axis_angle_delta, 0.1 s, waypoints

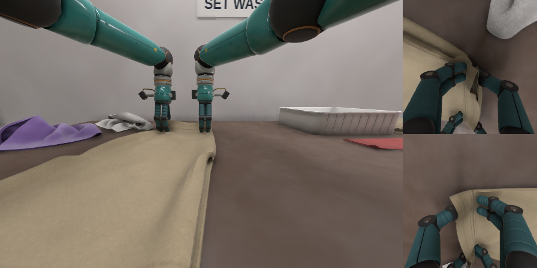R 665 -11 18, -4 1 -100, -100 -1 4, 20, tips 0 -17 143, 12 20 144, -12 20 144. L 665 134 16, -8 0 -100, 100 0 -8, 7, tips 0 11 141, 12 -14 143, -12 -14 143. Base. Head 0 15. Camera 184 0 124, 97 0 -26, 0 -100 0

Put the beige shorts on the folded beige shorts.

right position: -0.1 0.0 -0.1; rotation: 0.37 -0.91 -0.16 0.1; gripper: 0.0; thumb: 0.0 1.5 -0.6; index: 0.0 -1.3 -0.3; middle: 0.0 -1.2 -0.3
left position: 0.0 0.1 -0.2; rotation: 0.25 -0.97 -0.04 0.9; gripper: 0.5; thumb: 0.0 -0.1 0.0; index: 0.0 0.2 0.0; middle: 0.0 0.1 0.0
base: 0.0 0.0 0.0
